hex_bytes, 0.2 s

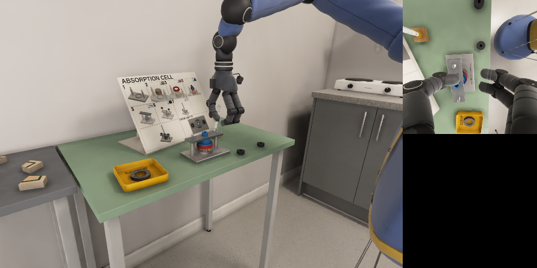R 75 233 802, 1 100 1, 52 0 -85, 38, tips 0 -31 159, 15 30 160, -15 29 160. Base. Camera 359, 0 33 94, 100 -1 0

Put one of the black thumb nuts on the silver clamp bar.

9DE8CB8738027E6899C4B8008008008007F17FB8007F37F5800800800
